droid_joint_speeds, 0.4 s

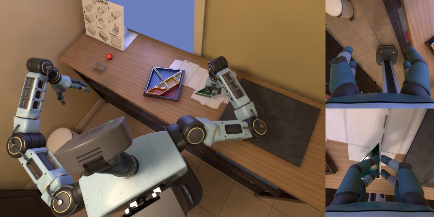R joints -45 53 56 121 -110 107 -42, 272 -506 96, -1 -1 -100, -76 -65 1, 0, tips 18 -6 130, 19 7 131, -19 7 130, -19 -6 130. L joints 97 25 -76 67 -91 109 -47, 559 149 269, 0 0 -100, 0 -100 0, 112, tips 19 66 131, 19 -66 131, -19 -66 131, -19 66 131. Torso joints 687. Base. Camera -87 -140 963, 43 -8 -90, -47 -87 -15

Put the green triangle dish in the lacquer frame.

[0.36, 0.72, -0.74, -0.05, 0.28, -0.39, 0.59, 1.00, 0.000, 0.000, 0.000, 0.000, 0.000, 0.000, 0.000, 0.000, 0.000, 0.000, 0.000, 0.000, 0.00, 0.00, 0.00, 0.01, 0.00, 0.00, 0.00, 0.00, 0.000, 0.000, 0.000, 0.000, 0.000, 0.000, 0.000, 0.000, 0.000, 0.000, 0.000, 0.000, 0.000, 0.000, 0.000, 0.000]
